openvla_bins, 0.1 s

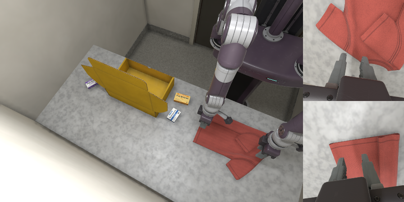R 259 105 961, 4 52 85, 47 -76 44, 33. L 490 229 882, -1 53 85, 47 -75 47, 30. Base. Camera 1047, -8 -41 -91

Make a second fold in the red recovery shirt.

127 132 129 134 130 127 76 121 135 130 130 127 128 80 128 128 128
